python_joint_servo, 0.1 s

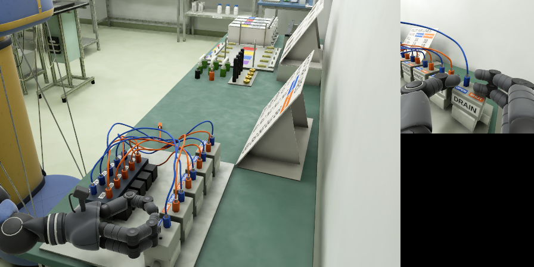R joints 32 56 -47 51 7 45 152, 960 -718 114, 89 46 -2, 46 -89 7, 25, tips 0 -24 159, 15 23 160, -15 23 160. Torso joints 848. Camera 1176 -1232 622, -22 84 -49, 97 26 2
arm.servo_j([0.566, 0.985, -0.812, 0.894, 0.119, 0.786, 2.648])
arm.gripper.move(0.025)
arm.move_thumb(0.000, -0.024, 0.159)
arm.move_index(0.015, 0.023, 0.160)
arm.move_middle(-0.015, 0.023, 0.160)
torso.move(0.848)

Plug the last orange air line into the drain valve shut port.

arm.servo_j([0.559, 0.990, -0.806, 0.900, 0.121, 0.790, 2.649])
arm.gripper.move(0.024)
